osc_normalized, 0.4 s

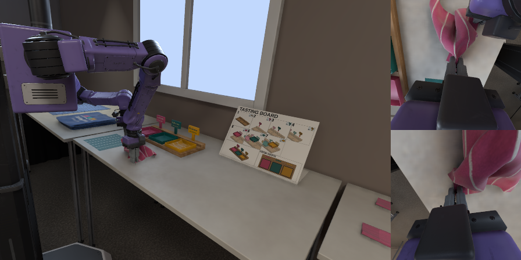R 358 -7 13, 1 0 -100, 96 29 1, 8. L 368 115 75, 6 -19 -98, -96 -29 0, 7. Base. Camera 87 -960 473, 51 81 -29, 85 -51 8

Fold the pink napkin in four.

[-0.139, -0.031, 0.000, 0.000, 0.000, 0.000, 0.81, -0.005, -0.013, -0.009, 0.000, 0.000, 0.000, 0.84, 0.000, 0.000, 0.000]
